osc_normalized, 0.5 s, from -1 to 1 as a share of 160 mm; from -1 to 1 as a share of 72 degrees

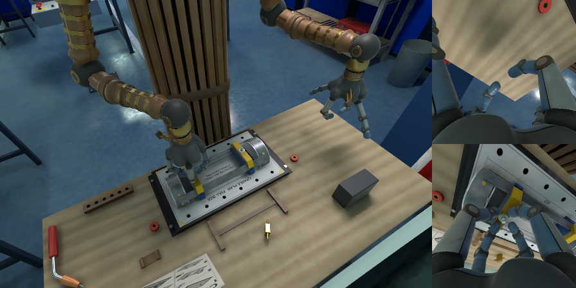R 372 -88 104, 1 0 -100, 0 100 0, 34, tips 0 -27 179, 26 0 179, 0 27 180, -27 0 179. L 299 525 153, 0 0 -100, 20 -98 0, 31, tips 0 26 162, 146 0 157, 0 -25 163, -145 0 158. Base. Camera 885 -69 813, -65 11 -75, 23 97 -6

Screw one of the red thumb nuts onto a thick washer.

[0.002, 0.008, 0.163, 0.000, 0.000, 0.000, 0.65, 0.000, 0.000, 0.000, 0.000, 0.000, 0.000, -0.002, -0.005, -0.008, 0.000, 0.000, 0.000, 0.000, 0.000, 0.000, 0.000, 0.000, 0.000, 0.68, 0.000, 0.000, 0.000, 0.000, 0.000, 0.000, 0.000, 0.000, 0.000, 0.000, 0.000, 0.000, 0.000, 0.000, 0.000]
